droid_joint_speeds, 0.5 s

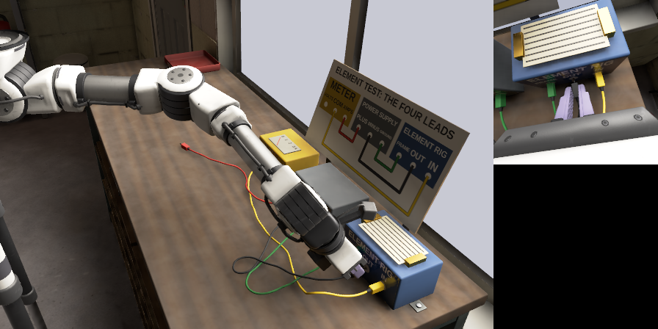R joints 28 91 106 62 -63 -75 89, 707 -567 48, 57 -7 -82, -12 -99 0, 12. Torso joints 649. Base. Camera 221 -979 671, 43 72 -54, 85 -52 0

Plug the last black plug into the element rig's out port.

[0.02, -0.01, 0.00, -0.06, 0.00, 0.02, 0.04, 1.00, 0.000, 0.000, 0.000, 0.000]
